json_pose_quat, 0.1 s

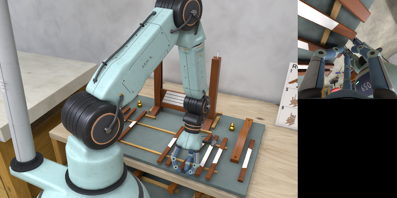R 266 -150 44, -37 1 -93, -93 -1 37, 24, tips 0 -20 146, 17 10 146, -18 10 146. Base. Camera -459 -393 787, 77 40 -50, 45 -89 -3
{"arm": {"position": [0.266, -0.150, 0.044], "rotation": [0.131, 0.698, -0.690, -0.137], "gripper": 0.024, "thumb": [0.000, -0.020, 0.146], "index": [0.017, 0.010, 0.146], "middle": [-0.018, 0.010, 0.146]}, "base": [0.000, 0.000, 0.000]}

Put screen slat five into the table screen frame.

{"arm": {"position": [0.266, -0.153, 0.047], "rotation": [0.130, 0.697, -0.691, -0.138]}}
